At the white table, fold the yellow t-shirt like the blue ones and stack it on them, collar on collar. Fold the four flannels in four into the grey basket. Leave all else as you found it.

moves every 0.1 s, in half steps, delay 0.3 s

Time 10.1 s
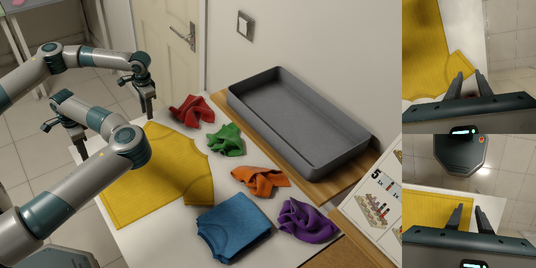C547 R389762465500600500446500584038e451686408 L442765524500600500446500584038e358698532

hold
hold
hold
hold
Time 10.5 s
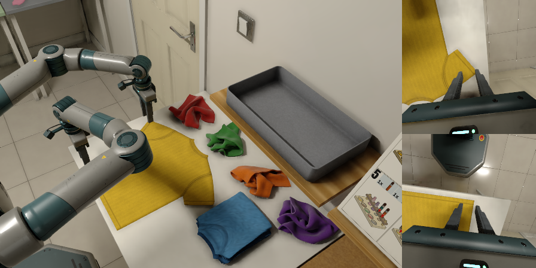C547 R389768465500600500446500584038e451689409 L442768524500600500446500584038e358699532

hold
hold
R503498495 L501496496
L503496495
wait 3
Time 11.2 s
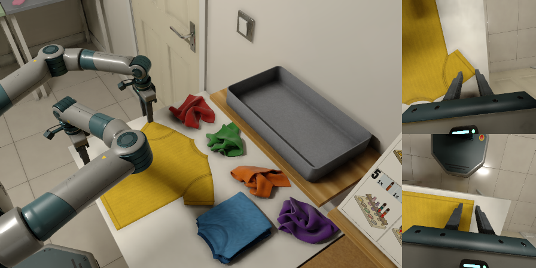C547 R389768464500600500446500584038e452689408 L443768524500600500446500584038e358699532

R501506496 L500504500
R505514495 L501512502
R506524492 L501524502e506512498
R505528495 L501530502e505512497
R503532495 L500532500
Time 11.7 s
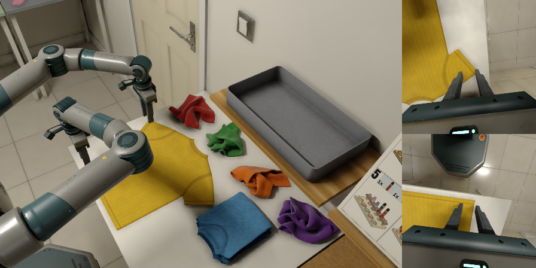C547 R389768464500600500446500584038e452690408 L443768524500600500446500584038e358700532

R499532496 L499532498
R499530496 L499530498
R499524498 L499524498
R499516498e499510502 L499514498
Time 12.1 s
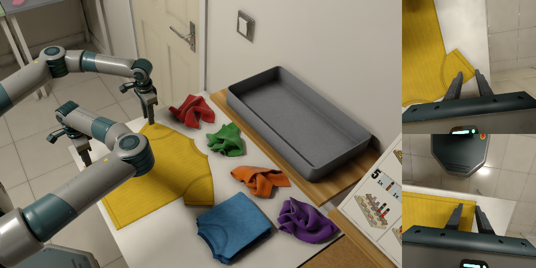C547 R390774464500600500446500584038e452693408 L443774525500600500446500584038e358702532

Re500500500
hold
hold
hold
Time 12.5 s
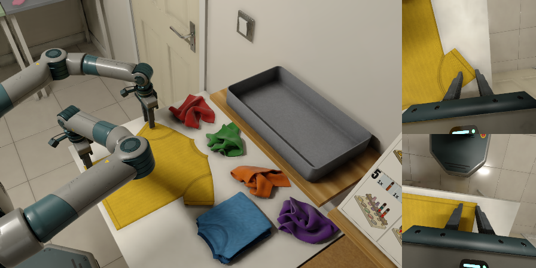C547 R390778464500600500446500584038e452695408 L443778525500600500446500584038e359703532

hold
L499500498
R499502498 L499502498
R499504498 L499504498
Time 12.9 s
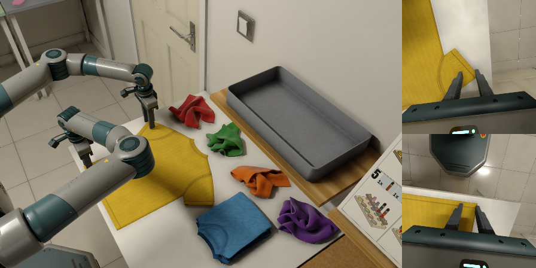C547 R390778464500600500446500584038e452694408 L443778525500600500446500584038e358704532

R499506498 L499506496
R499504498 L499506496
R499504498 L499506496
R499504498 L499506498
R499506498
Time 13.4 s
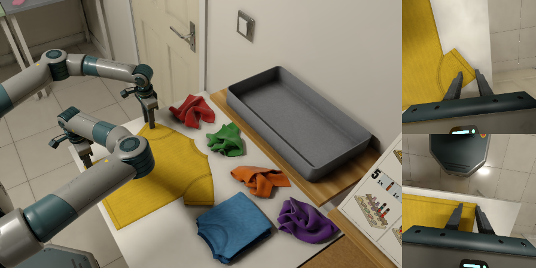C547 R390779464500600500446500584038e452695408 L443779525500600500446500584038e359704532

hold
hold
R501504496500500500494 L499506496500500500494
L501504496
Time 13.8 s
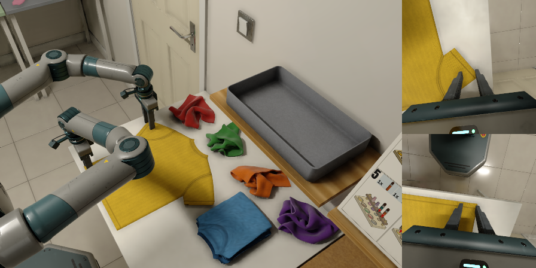C547 R390779464500600500446500584038e452695409 L443779525500600500446500584038e359705532

R502504493501500502495 L502504493500500500490
R504502493 L502504491
R504502493501500502496 L502504491500500500494
R504504491 L504504491
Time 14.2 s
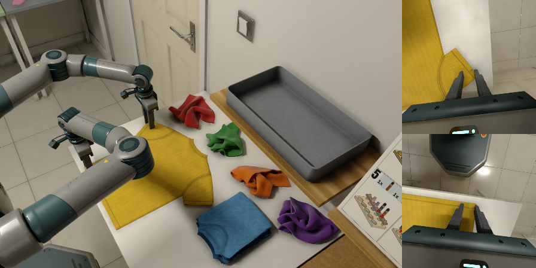C547 R390779463501600500446501584028e452695408 L443779524500600500446500584028e359705532

R504504491500498500494 L504504491500500500496
R504504491 L504504491
R504502491500500500496 L502504491500500500495
R504502491 L502504491
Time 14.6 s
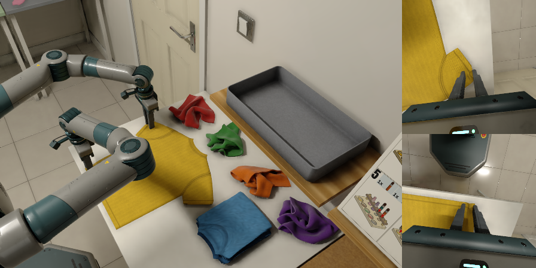C547 R391779462500600500446500584017e453695407 L444779524500600500446500584018e359705531

R504504491500500500496 L502504491498500501496
R504504491 L503504489
R504504493500500500497 L504504491500500500497
R504504491 L504504491
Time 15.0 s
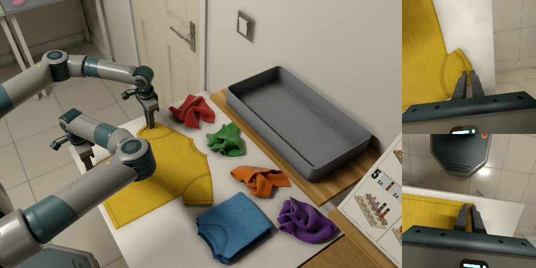C547 R391779462500600500446500584009e454695407 L444779523500600500446500584009e360705531

L502504491
R502504493
R502504493 L500504494
hold
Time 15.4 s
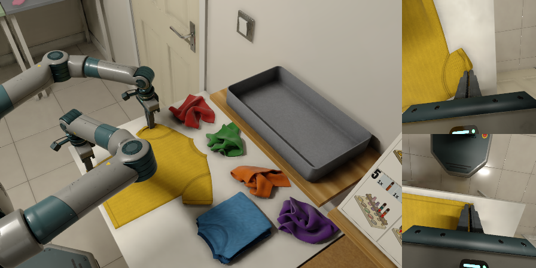C547 R392779461500600500446500584005e454695406 L445779522501600500446500584005e361705531

hold
hold
hold
hold
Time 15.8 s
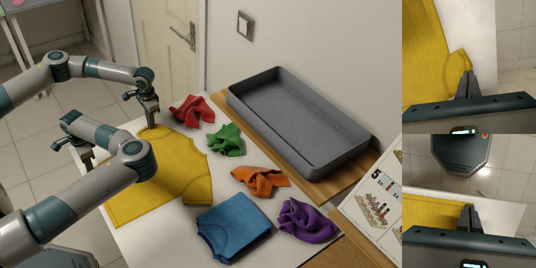C547 R392779460500600500446500584005e455695406 L445779521501600500446500584005e361705531

R501502496
hold
R501504496
hold
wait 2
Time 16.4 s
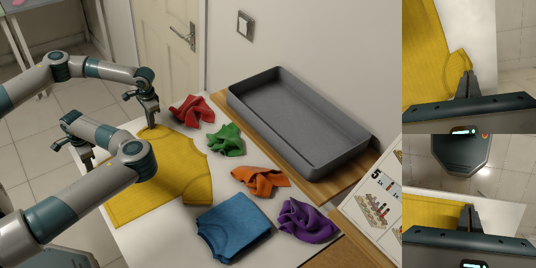C547 R392779460500600500446500584005e455695405 L445779521501600500446500584005e361705531

hold
hold
L499506496
hold
L499504496
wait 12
L499506498
hold
L499504496
hold
hold
hold
hold
hold
hold
hold
hold
L498506499
hold
L498504499
hold
hold
hold
L499506498
hold
hold
hold
hold
L498504499
hold
hold
hold
R501502496 L500494494
R501498496 L503484489
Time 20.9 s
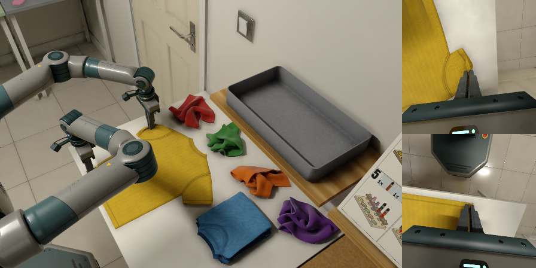C547 R392779460500600500446500584005e455695405 L445779521501600500446500584005e361705531

R502494493 L508472483
R502490493 L509464481
R502486491 L512460476
R502484491 L514460474
R504484491504500501500 L517460471502500501500
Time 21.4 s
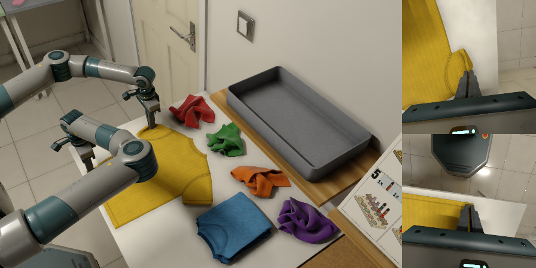C547 R392778460500600500446500584005e455695405 L447775519501600500446500584005e362704530

R506484490507500504500 L520458468503500503500
R506484490510500506500 L523458461508500506500
R505484488513500509500 L525460456508500506500
R505486488515500508500 L528462451510500508500
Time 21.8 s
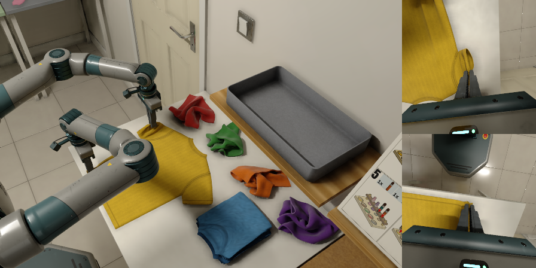C547 R393776459499600502446498584005e457694403 L449770515500600501446499584005e365700528

R507486486515500510500 L532464448510500508500e558472453
R508488485515500510500 L532470444512500507500
R508488485515500510500 L536474441512500507500
R508490483515500510500 L537478438512500507500
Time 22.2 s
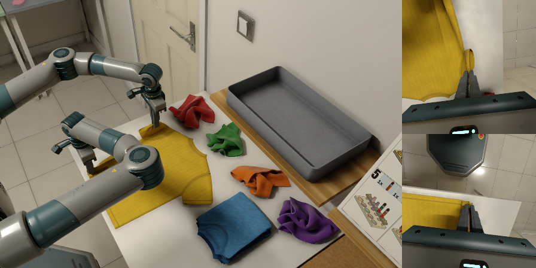C547 R394774457494599509446489583005e461694397 L454763508496600506446492584004e373696522

R508492483518500512500 L539484436512500507500
R508494483518500512500 L539490436512500507500
R508496483518500512500 L539496436512500507500
R508498483515498510500 L539502438512500507500
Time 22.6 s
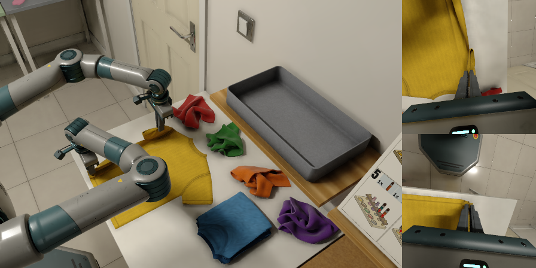C547 R396772455487597519447477582005e467696388 L461760497491599514446484583004e384693513

R508500485515500510500 L535508439512500507500e563502419
R507500486515500510500 L534514441512500507500e562504415
R507502488517500510500 L532518444512500507500
R505504488517500510500 L530522449510500508500
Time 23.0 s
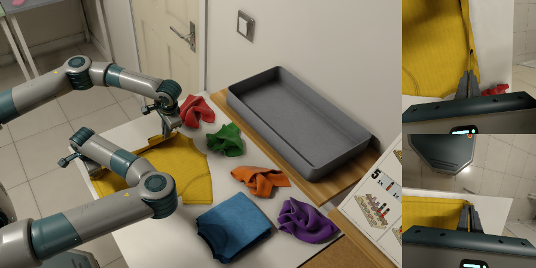C547 R397772452482595527448468579005e472701378 L467760488487597520447477581004e394692501

R505506488515500508500 L527528453510500508500
R503506489515500508500 L524530458510500506500
R504506491513500509500 L521532461510502506500
R502508493513500509500 L518532466509502504500
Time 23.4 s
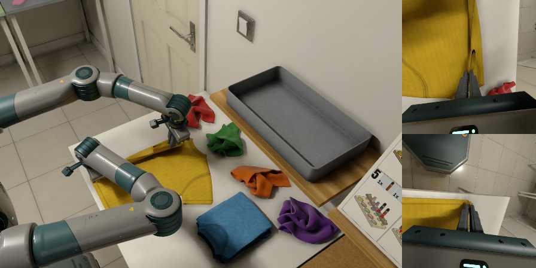C547 R399773450477590536451457576005e475706368 L472764479482595525448469580004e402694487

R503508495512500507500 L515532471509500504500
R500510494510500508500 L512532476509500504500
R501510496510500506500 L509532481507500504500
R501510496508500506500 L508530483507500504500
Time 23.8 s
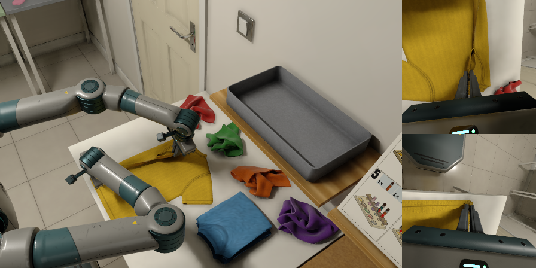C547 R399774449473586542453450572005e477712360 L476769473479593531450463578004e408698476

R499508498507500504500 L505528486
R499504498505500503500 L502520491
hold
hold
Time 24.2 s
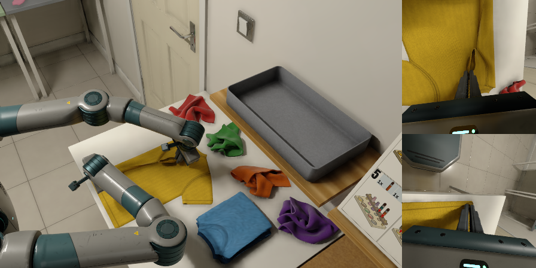C547 R400776448470583547455444569005e477716354 L478776470477591534451458576004e411703467

hold
hold
hold
R496500501 L496498501
